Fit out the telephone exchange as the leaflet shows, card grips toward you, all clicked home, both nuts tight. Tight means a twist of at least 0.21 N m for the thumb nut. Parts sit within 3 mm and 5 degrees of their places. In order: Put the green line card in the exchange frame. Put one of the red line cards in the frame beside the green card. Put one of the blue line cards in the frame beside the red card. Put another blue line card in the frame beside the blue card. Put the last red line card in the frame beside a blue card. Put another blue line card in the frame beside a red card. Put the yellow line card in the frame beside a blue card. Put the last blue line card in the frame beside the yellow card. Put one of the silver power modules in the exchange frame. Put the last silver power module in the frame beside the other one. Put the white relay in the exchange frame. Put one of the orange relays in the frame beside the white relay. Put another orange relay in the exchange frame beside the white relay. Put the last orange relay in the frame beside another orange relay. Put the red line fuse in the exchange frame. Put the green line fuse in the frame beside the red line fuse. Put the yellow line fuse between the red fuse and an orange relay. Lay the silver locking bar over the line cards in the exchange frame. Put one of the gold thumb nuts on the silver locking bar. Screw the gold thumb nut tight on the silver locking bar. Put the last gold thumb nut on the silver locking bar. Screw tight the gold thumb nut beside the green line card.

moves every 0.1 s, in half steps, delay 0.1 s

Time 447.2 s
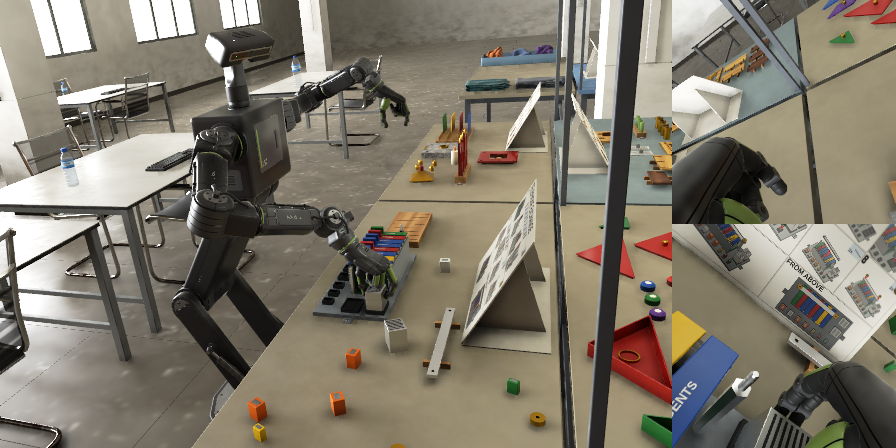C521 R508669571501600500595499468044t515515624i524574625m506574624r490543556l478542551e420598542 L540602751500600498400500496035t515488624i515419626m506457574r490459566l478461559e462581800

R496452494500504500500t500497500r500499504l500499504
R499446487500512500500i500502500
R501462468500528500500t500501500r500497504l501497504
R503482447500544500500r500498504l501498503e509490499
R503494436500550500500r500499504l501499503
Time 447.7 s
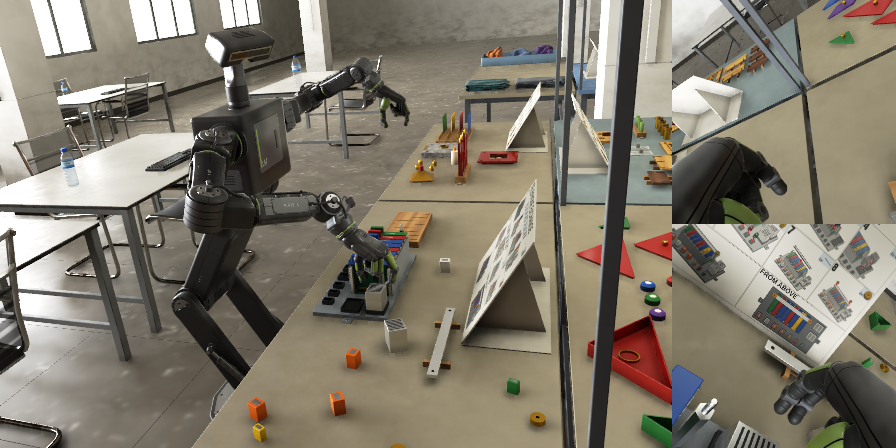C521 R508659566502600500589499454054t515512624i524581625m506580625r490540563l478539557e419594541 L540602751500600498400500496035t515488624i515419626m506457574r490459566l478461559e462581800

R504498434499552502500
R503502436499552502500
R504500439500552500500r500500501
R503498436500552500500
R503498436499552502500
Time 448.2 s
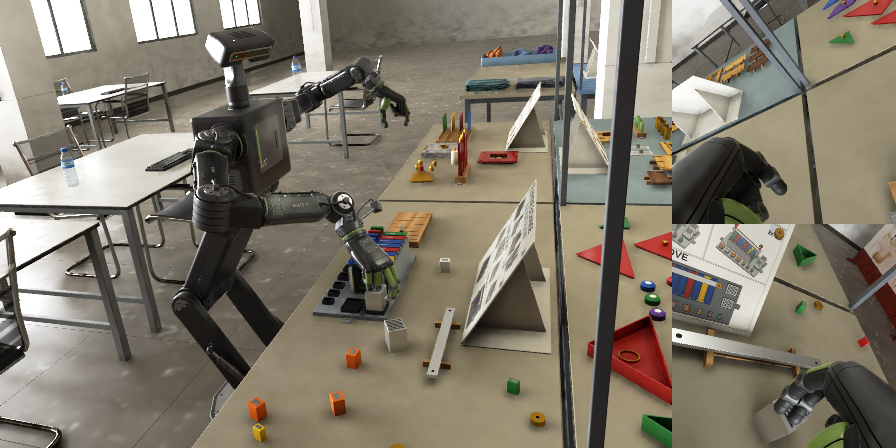C521 R509659548501600500556500417054t515512624i524581625m506580625r490540566l479539559e424596543 L540602751500600498400500496035t515488624i515419626m506457574r490459566l478461559e462581800

R503500441499548502500
R504500445500544500500
R502498455498536499500
R501498468498526499500
R499498482500514500500
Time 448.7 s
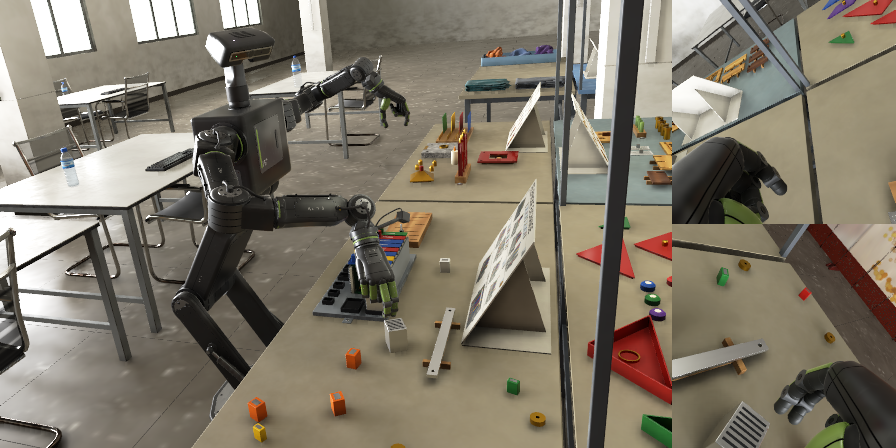C521 R511659534500600500519500402054t515512624i524581625m506581625r490540566l479539559e431598545 L540602751500600498400500496035t515488624i515419626m506457574r490459566l478461559e462581800

R498498495
hold
R499498502498500499500
hold
hold
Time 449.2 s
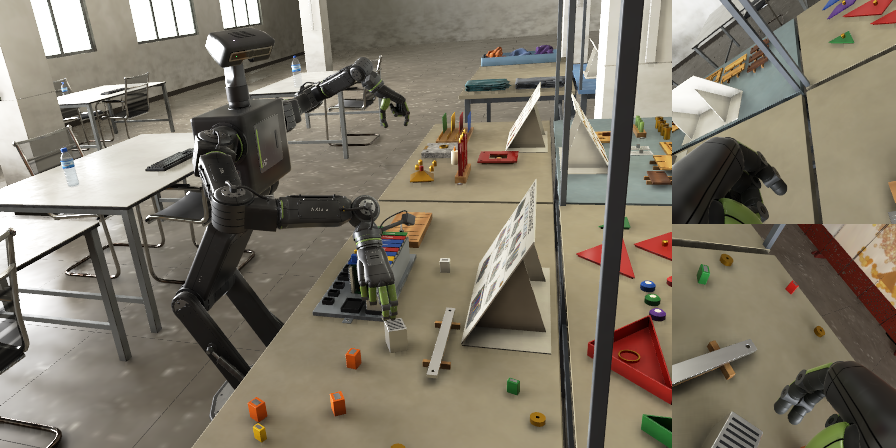C521 R511659532500600500515500401054t515512624i524581625m506581625r490540566l479539559e432598545 L540602751500600498400500496035t515488624i515419626m506457574r490459566l478461559e462581800

R510512502t500496500i500505500m500505500e517498505
R520528504
R522540505
R516550504
R507546503
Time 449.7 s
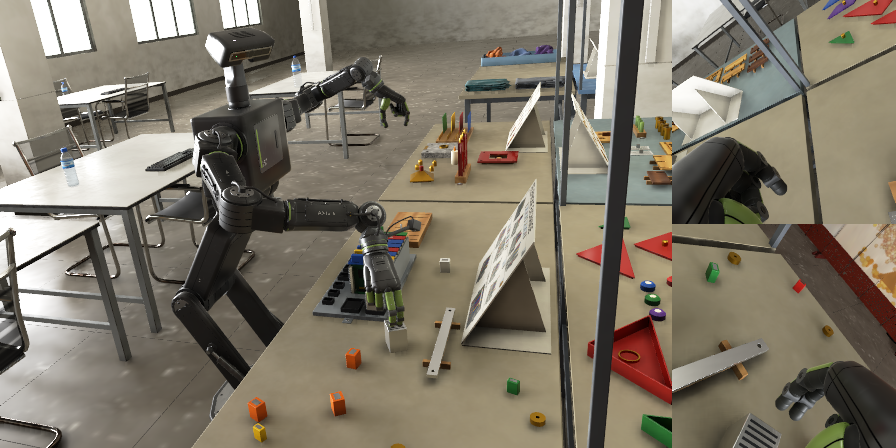C521 R515667533500600500515500401062t515508624i524586625m506585625r490540566l479539559e437601548 L540602751500600498400500496035t515488624i515419626m506457574r490459566l478461559e462581800

R500534500
R496518498
hold
hold
hold
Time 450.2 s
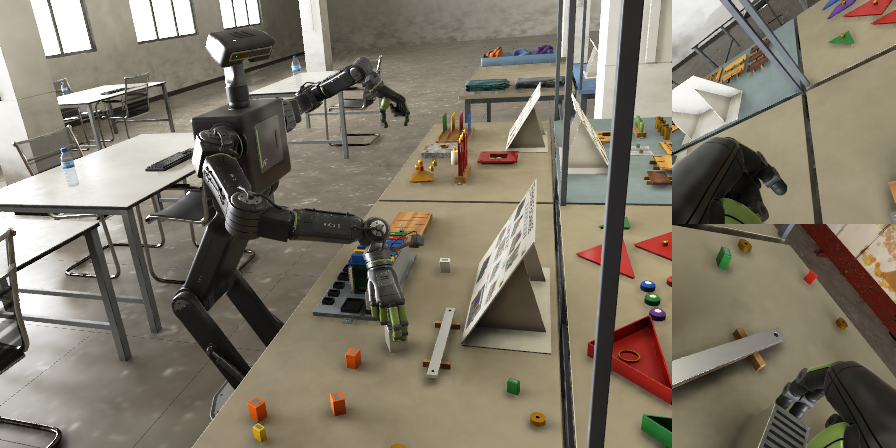C521 R516673533500600500515499401062t515508624i524586625m506585625r490540566l479539559e438603549 L540602751500600498400500496035t515488624i515419626m506457574r490459566l478461559e462581800

Rt500507500i500493500m500494500
Rt500513500i500487500m500488500
Rt500513500i500488500m500488500
Rt500502500i500496500m500496500
Rt501509498r500501499l500501499
Rt502521496i499493499m500494498r500500497l500501498
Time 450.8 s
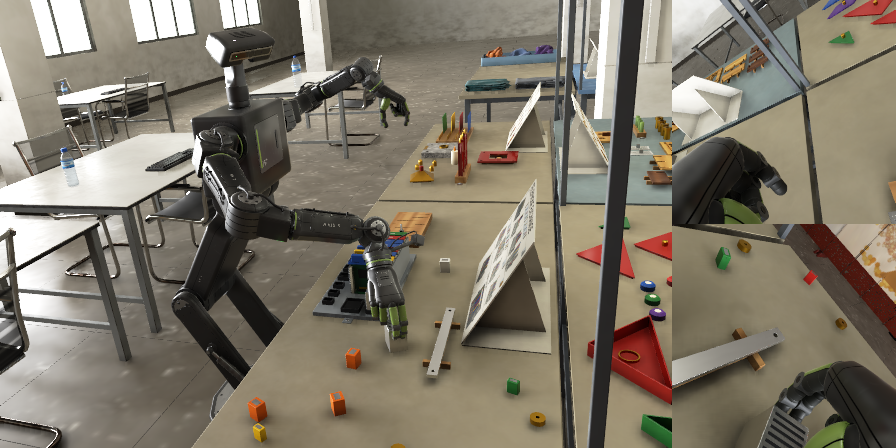C521 R516673533500600500515500401047t515515624i524577625m506577625r490540566l479539559e438603549 L540602751500600498400500496035t515488624i515419626m506457574r490459566l478461559e462581800

Rt502529493i498488498m500489497l501500497
Rt502526494r500500497l501500497
R497492501500498500500t502528493i498484497m499485496r500500497
R497466503500496500500r500500497l500500498
R495436507500490500500r500500497l500500498
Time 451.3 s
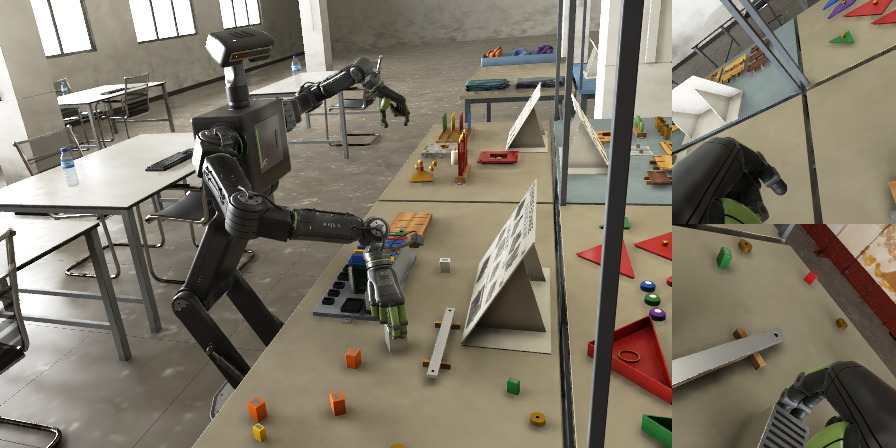C521 R515672533500600500516500401044t515518624i523577625m506577625r490540561l479539555e437602548 L540602751500600498400500496035t515488624i515419626m506457574r490459566l478461559e462581800

R489416517500470500500t502529493m500486496l500501498
R483412525497452501500r500501497l500501498
R479418530497446501500e443458476
R480426533497444501500e443462480
R480440533497444501500r499501499l500501499e448466484
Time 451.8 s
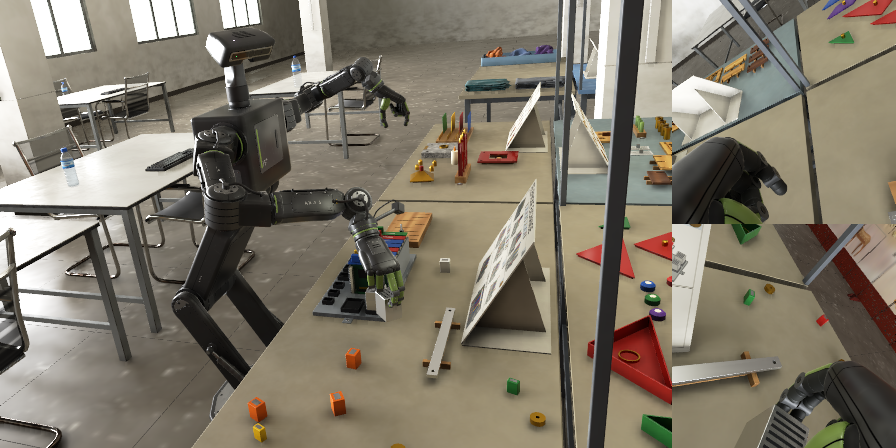C521 R512651539500600498550498413044t515518624i523577625m506577625r490541557l479540552e424592542 L540602751500600498400500496035t515488624i515419626m506457574r490459566l478461559e462580800

R480452531497444501500
R480462531498442499500
R480468531496442498500r500501499l500501499
R479478530496444498500
R479484530498444499500
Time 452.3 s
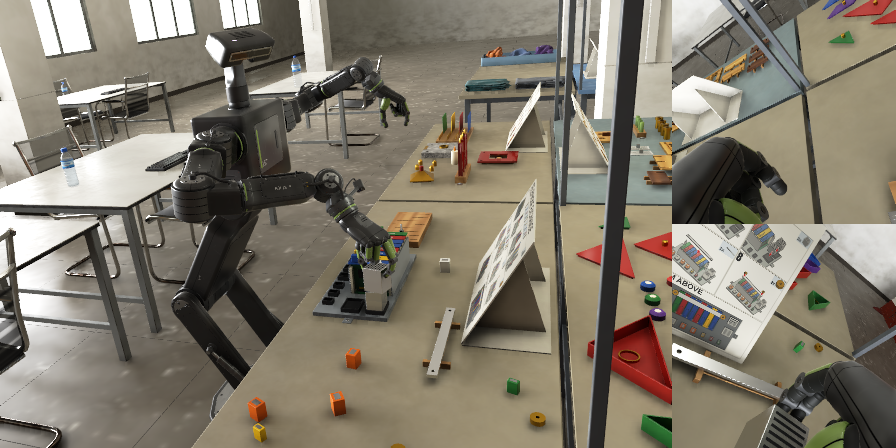C521 R507640548502600494588495452044t515518624i523577625m506577625r490542556l478542551e410587540 L540602751500600498400500496035t515488624i515419626m506457574r490459566l478461559e462581800

R478488532498444499500
R478492532499444497500
R479496530499442497500
R479498530497442497500
R480502531497444497500
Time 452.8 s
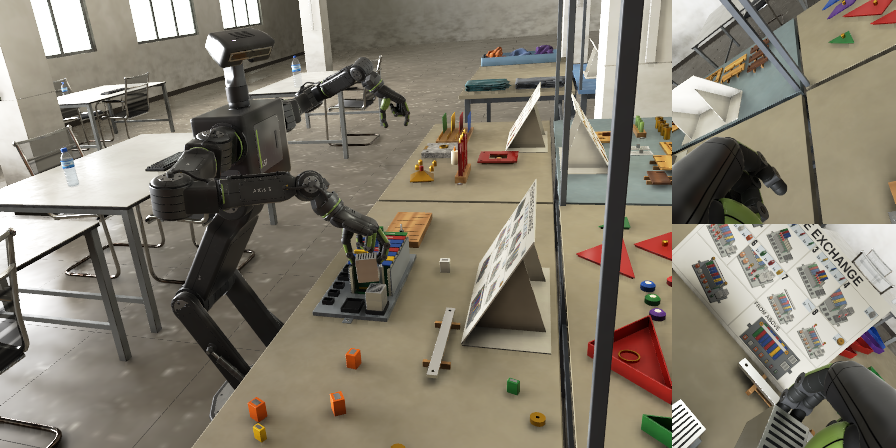C521 R502639556507600494600493504044t515518624i523577625m506577625r490542556l478542551e400585540 L540602751500600498400500496035t515488624i515419626m506457574r490459566l478461559e462581800

R480506531499444497500
R479510530499442497500
R479514530500442496500
R480520531500442496500
R480526531500442496500
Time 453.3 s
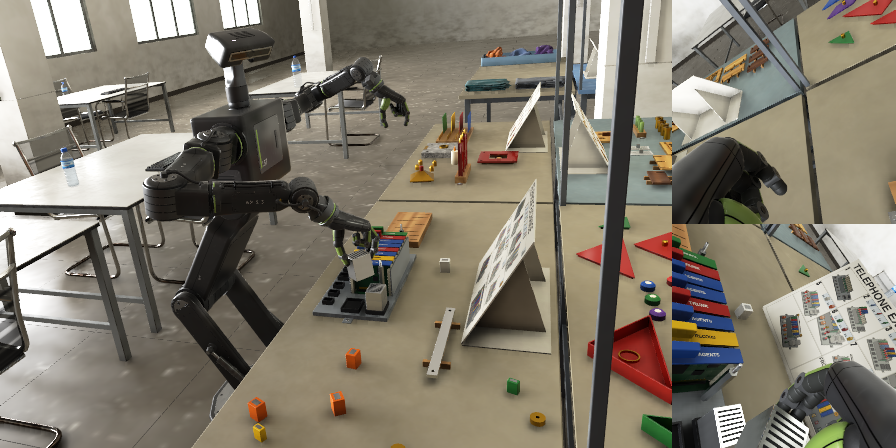C521 R497642565513599498583491555044t515518624i523577625m506577625r490542556l478542551e399586540 L540602751500600498400500496035t515488624i515419626m506457574r490459566l478461559e462581800

R480536531502442496500
R480546531501444498500e533514499
R479552528499444497500
R480550526500448496500t501529492i500485497r500501500
R485550520502462496500
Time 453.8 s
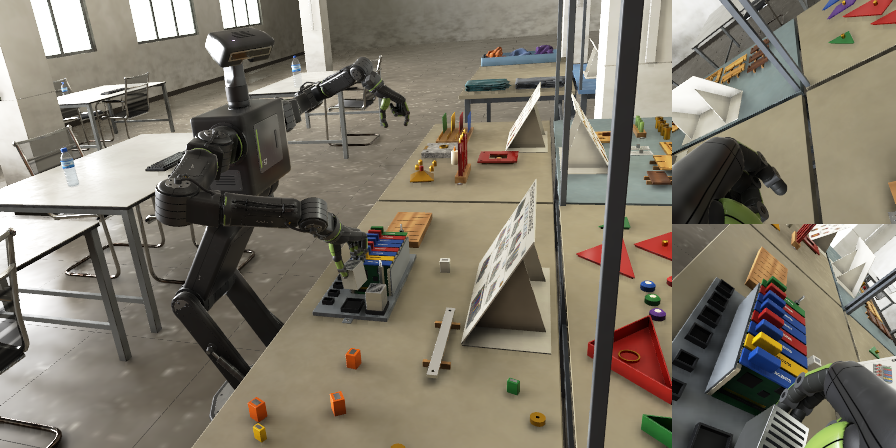C521 R491656574515599506539488591044t515518624i524577625m506577625r490542556l478542551e407591540 L540602751500600498400500496035t515488624i515419626m506457574r490459566l478461559e462581800

R491542511501476498500
R494524504
R497506501
R497496501500500500500
R497496501
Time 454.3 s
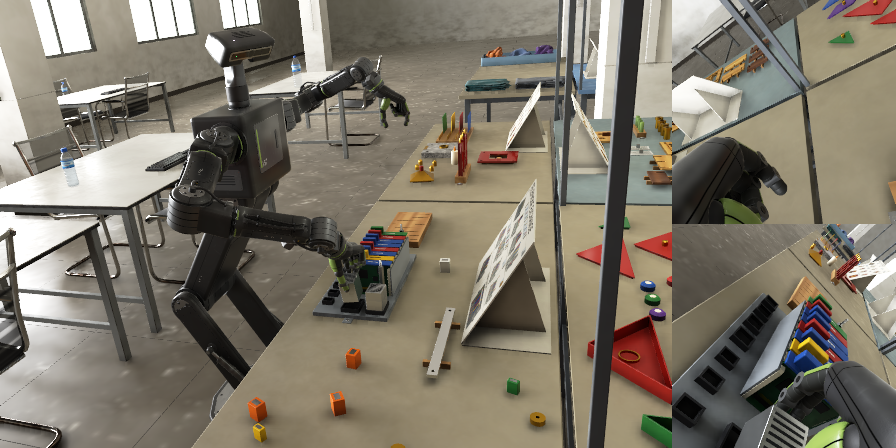C521 R490662575514599509529488595044t514518624i525576625m506577625r490543556l478542551e410594540 L540602751500600498400500496035t515488624i515419626m506457574r490459566l478461559e462581800

R499498502
R499506502501504498500
R497516503503508497500
R495518502
R496514500
